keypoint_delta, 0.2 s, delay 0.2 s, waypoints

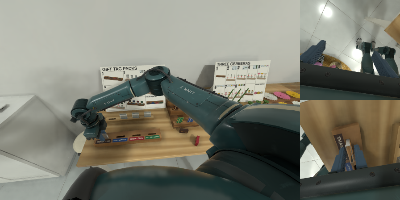R -242 483 258, 4 100 1, -10 -1 100, 21. L -485 324 23, 0 100 0, 88 0 47, 110. Base. Head -28 42. Camera 537, 0 67 74, 100 0 0

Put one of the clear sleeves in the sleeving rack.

R506498501489500498489500498 L500500500 B500500500 E503500
